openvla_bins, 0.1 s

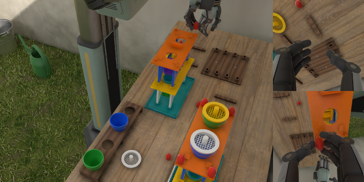R 245 -269 1103, -3 67 74, -88 -37 30, 17, tips 0 -16 144, 23 12 145, 0 19 147, -23 11 146. L 369 -314 1398, 1 69 73, 89 -34 30, 36, tips 0 28 144, 23 -26 146, 0 -26 146, -23 -26 146. Base. Camera 943, -1 -69 -72

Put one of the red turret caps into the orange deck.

128 130 131 128 126 127 4 128 128 128 128 128 128 128 128 128 128 128 128 128 128 128 128 128 128 73 128 128 128 128 128 128 128 128 128 128 128 128 128 128 128
